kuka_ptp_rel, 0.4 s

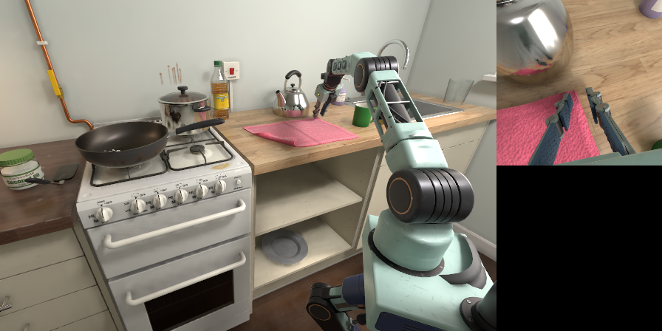R joints 68 54 -5 45 5 47 -25, 307 -770 934, 19 -52 -83, -75 -62 22, 30. Torso joints 230. Camera 221 499 1287, 31 -83 -47, -94 -35 0

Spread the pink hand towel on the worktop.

PTP_REL {A1 -2.29, A2 -7.05, A3 -0.63, A4 4.03, A5 -0.74, A6 6.24, A7 1.49}
